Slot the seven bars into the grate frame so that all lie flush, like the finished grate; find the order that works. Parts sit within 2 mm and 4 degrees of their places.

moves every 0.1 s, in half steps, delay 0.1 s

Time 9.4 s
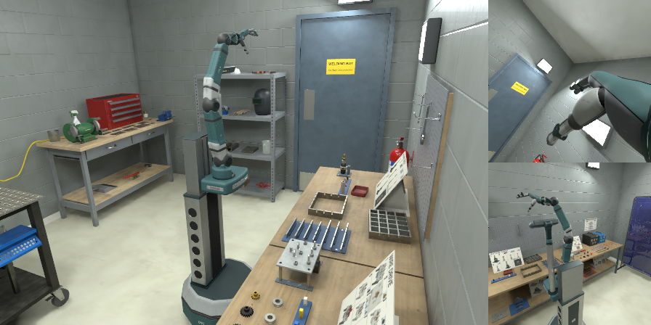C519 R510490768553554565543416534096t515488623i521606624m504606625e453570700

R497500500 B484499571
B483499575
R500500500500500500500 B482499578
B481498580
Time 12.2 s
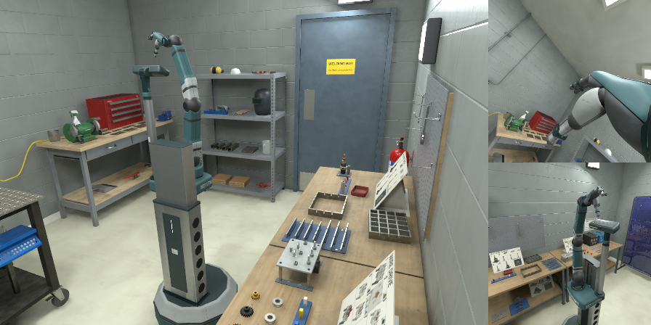C519 R363490768440554559469416545096t515488623i521606624m504606625e426570705

R502500501 B497499517
B498499511
hold
B496499504
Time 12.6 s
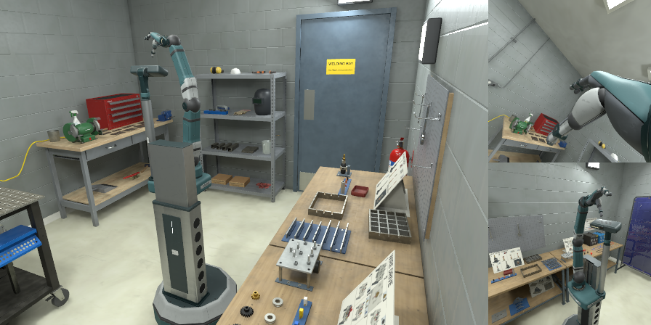C519 R360490765437554556467416544096t515488623i521606624m504606625e425570705

B491499508
B483499512
B475499515
B468499518
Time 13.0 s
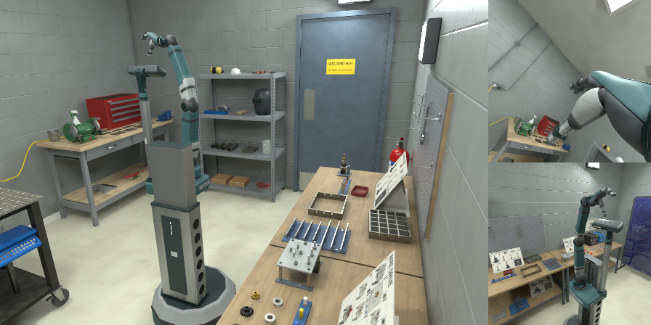C519 R355490759435554553466416543096t515488623i521606624m504606625e423570702

B462499522
B456499526
B451499531
B446498536
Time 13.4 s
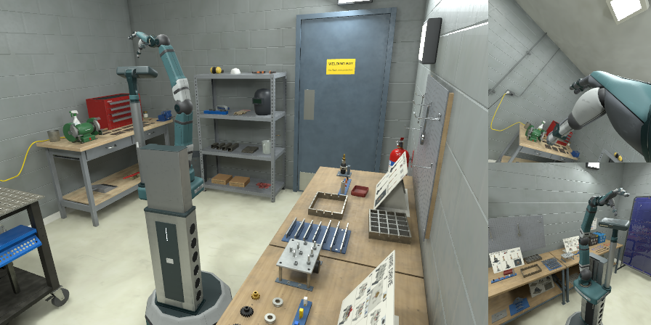C519 R343490738431554547462416540096t515488623i521606624m504606625e417570689

B441498541
B437498543
B434498547
B431498550
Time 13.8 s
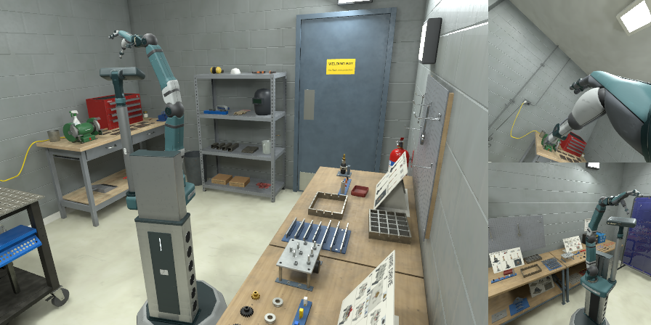C519 R329490705425554537457416534096t515488623i521606624m504606625e409570667

B429497552
R501498498 B429497554
B428497554
B429497553
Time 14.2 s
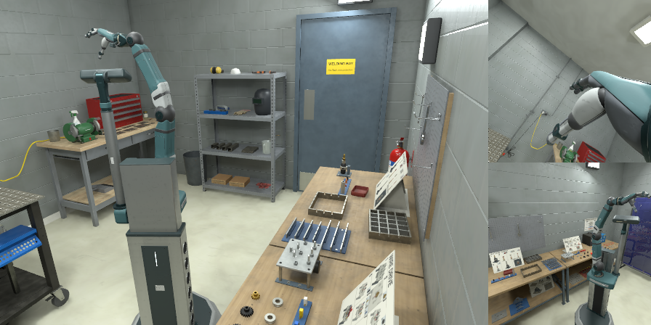C519 R318490663420554525452416526096t515488623i521606624m504606625e403570639

B430497553
B432497552
B434497551
B438498548
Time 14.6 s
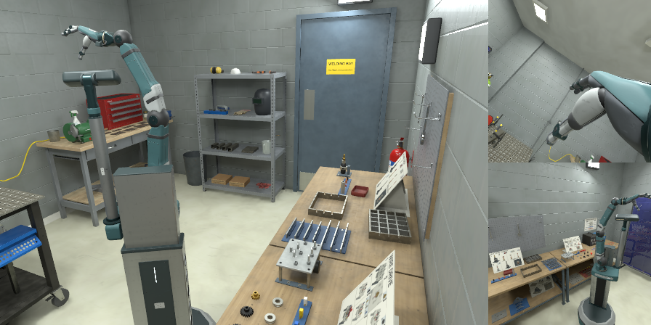C519 R314490621417554511448416518096t515488623i521606624m504606625e402570611

B442498545
B446498542
B451498538
B457499533
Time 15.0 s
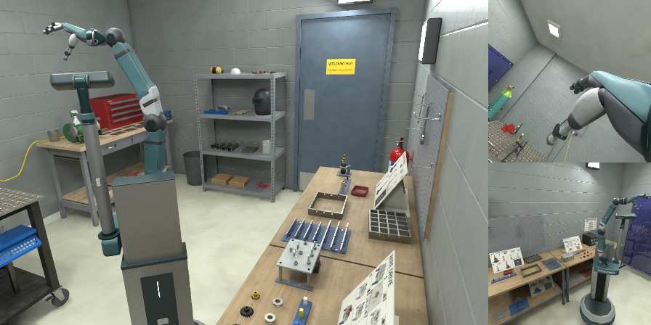C519 R316490587416554500446416511096t515488623i521606624m504606625e404570588

B464499528
B470499524
B477499518
R500500503 B484500512
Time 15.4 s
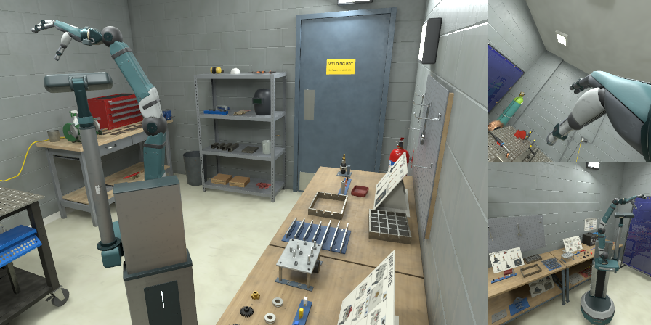C519 R319490566416554493446416507096t515488623i521606624m504606625e408570573

B491500507
hold
hold
hold
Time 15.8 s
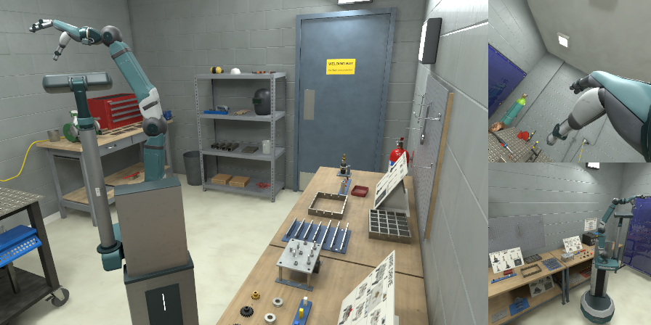C519 R320490562416554492446416506096t515488623i521606624m504606625e409570569

hold
hold
hold
hold
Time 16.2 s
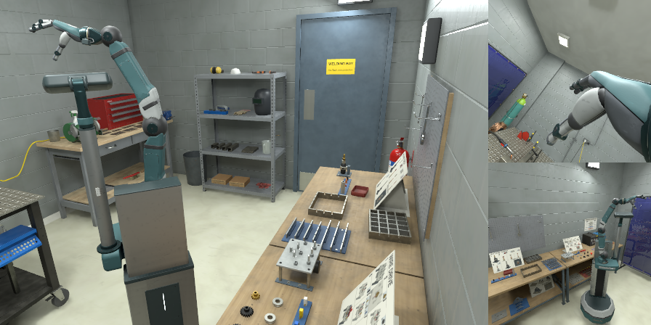C519 R320490562416554492445416506096t515488623i521606624m504606625e409570569

R495500524500510500500t500510501i500490501m500489500
R488500552497522500500t500512501i500488501m500488500
R486500575496530499500t500513501i500487501m500488500
R488502592497536500500t500512500i500489500m500488500
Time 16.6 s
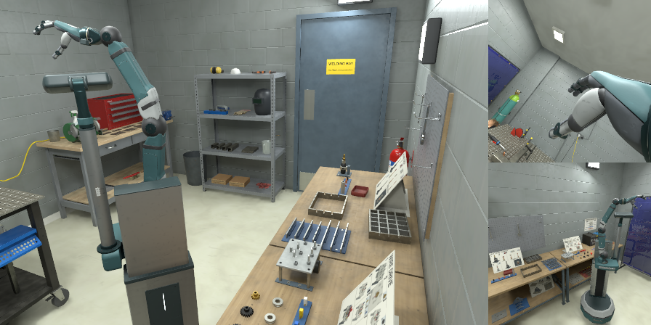C519 R319490569416554500446417513083t515498624i521595626m504596625e408570568

R494504601497540500500t500512500i500489500m500488500
R503504605497540500500t500512500i500490500m500488500
R511504608496542499500t500512500i500489500m500488500
R517506611494542501500t500510500i500488500m500488500
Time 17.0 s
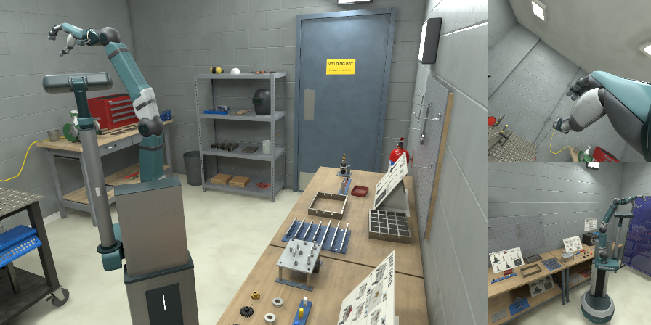C519 R318491591419554521452417529055t515512625i521582626m504582625e406570564

R525508609496542502500t500509500i500488500m500488500
R535510609497542500500t500509500i500487500m500488500
R542510607497540500500t500510500i500488500m500488500
R546512605496540502500t500510500i500493500m500494500
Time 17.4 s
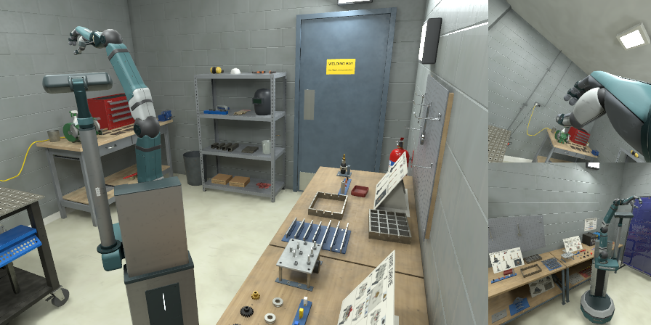C519 R324493614428555542464418545029t515523625i521567626m504567626e403570561

R555514602496540502500t500501499i500497499m500499499
R563514598496540502500t501507498i500494498m500496499
R568516592496538502500t500503500i500499500m500498500
R573516588496538502500t500507499i500496499m500498500
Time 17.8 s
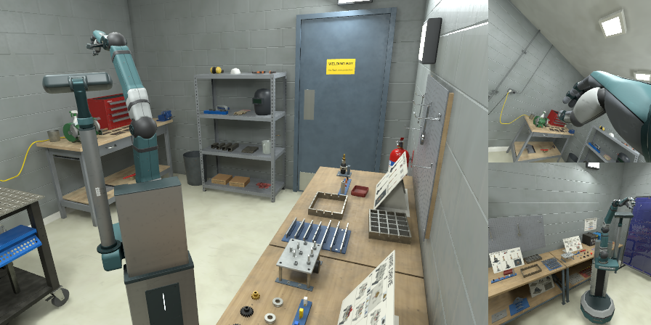C519 R335496635440556558479420556015t515531623i521559625m504561625e400569559

R580518583496538502500t501514496i499491497m500496498
R585518580496536502500t500502500i500499500m500499500
R590520573496536502500t500496502i500505502m500501501
R594522569496536502500
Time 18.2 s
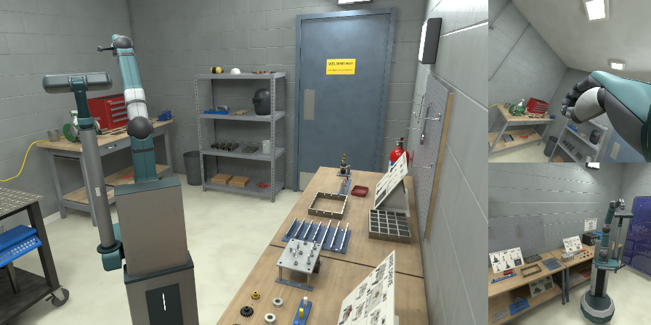C519 R352500652456557569496421562003t516539622i521555624m504559624e397569557

R597524561496534502500
R600524556496534502500i500501500
R604526551498534503500
R606526545496534505500
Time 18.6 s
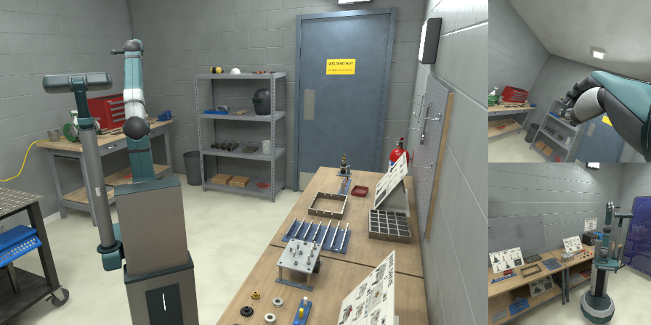C519 R372505665472558576512424563013t515533625i521561626m504561625e394569557

R608528539496532505500
R609530535495532504500
R609532528495532504500
R611532522498530503500
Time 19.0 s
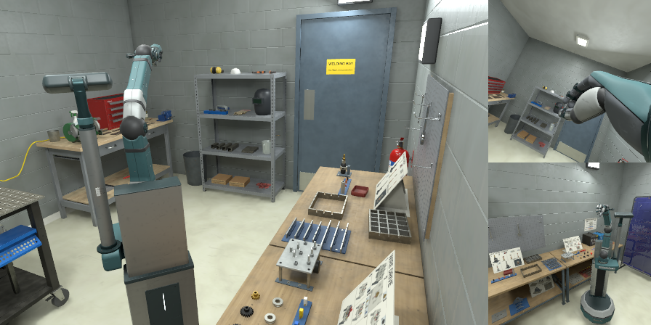C519 R394511673487560579529427561013t515533625i521561626m504561625e392569557

R612534517498530503500
R613536513496530505500
R612538507496528505500
R612540502498528506500
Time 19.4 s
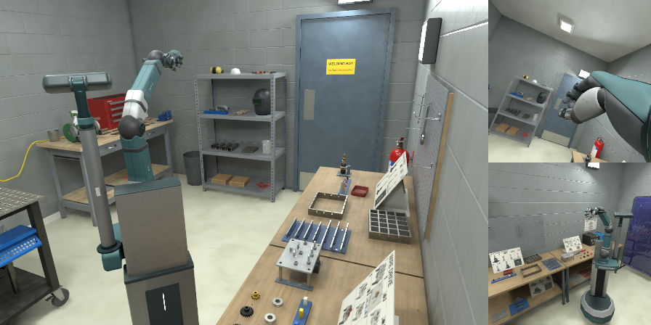C519 R417519677501562578544429555013t515533625i521561626m504561625e389569557

R612542495498528506500
R612542492496528505500
R610544488496526505500
R609546485497526508500
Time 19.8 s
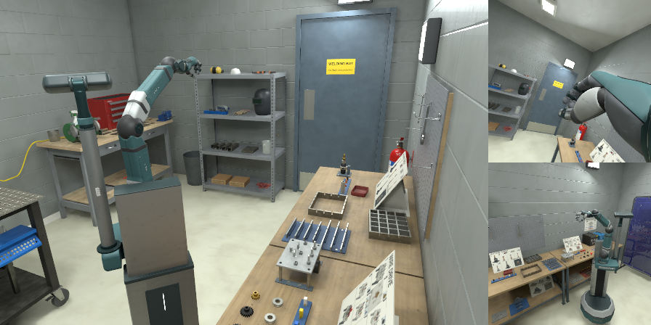C519 R440528676513564576557432547013t515533625i521561626m504561625e388569559

R607548481497526508500
R605548477498524506500
R602550472498524506500
R601554469497524508500
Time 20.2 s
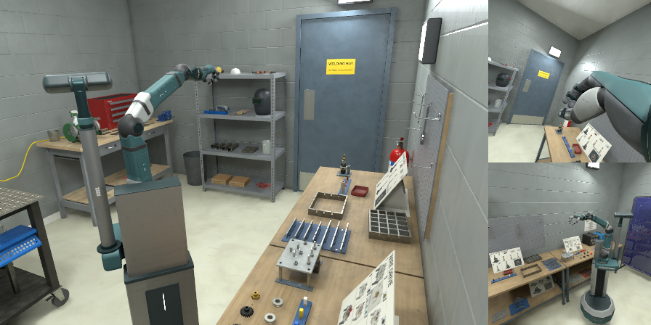C519 R461538673523566572568437537013t515533625i521561626m504561625e387569561

R601556466498524509500
R598556464500522507500
R595558461500522507500
R591560459498522509500
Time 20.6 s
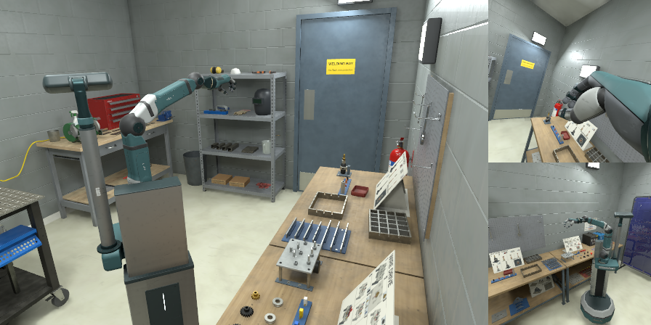C519 R482550666530568567577441525013t515533625i521561626m504561625e388569564

R591564459498520509500
R588564457500520507500
R585568454500520507500
R583568453498520509500
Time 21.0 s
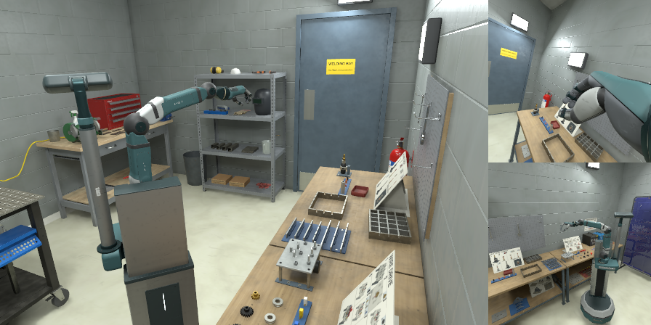C519 R500563658535570562583447514013t515533625i521561626m504561625e391569567

R581570453500518510500
R578574454500518510500
R576576452500516510500
R573576453501516508500
